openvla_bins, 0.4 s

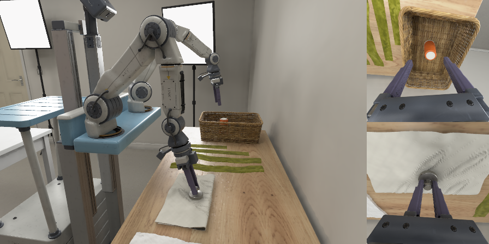R 42 237 824, 31 93 18, 29 -27 92, 20. L 201 -117 1351, 17 94 29, -5 -29 96, 76. Camera 1374, -1 -96 -28

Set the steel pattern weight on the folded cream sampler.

128 129 128 129 128 129 140 128 128 128 128 128 128 243
